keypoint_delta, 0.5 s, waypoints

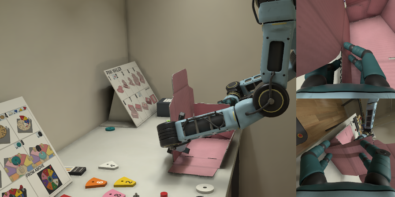R 306 375 1411, -32 31 -90, -47 -87 -14, 70, tips 19 -44 131, 19 42 131, -19 44 132, -19 -44 131. L 91 415 1241, 19 42 89, 91 27 -32, 0, tips 19 2 128, 19 -11 130, -19 0 129, -19 14 130. Base. Camera 1263, -1 20 98, 100 4 0

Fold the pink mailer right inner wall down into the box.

R536504477462511519435515547t500500500i500502499m500501500r500500500 L500503500500501500500501500t499485492i501536474m501530475r501464475
